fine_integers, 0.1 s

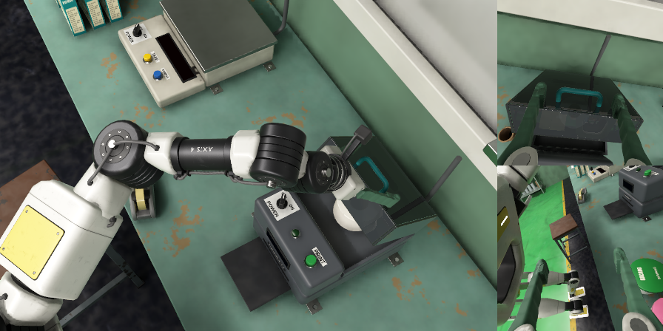R 378 -132 209, -4 86 -51, 98 -6 -19, 124. L 861 250 291, 74 -2 -67, -2 -100 1, 124. Camera 368 -54 1248, 25 41 -88, 87 -49 3
37827,-13171,20881,-16840,-14152,-7644,12400,86057,25014,29103,28546,-265,12757,12400

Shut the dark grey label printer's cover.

37858,-13159,20870,-16851,-14154,-7640,12400,83160,25006,26672,28872,-348,12254,12400
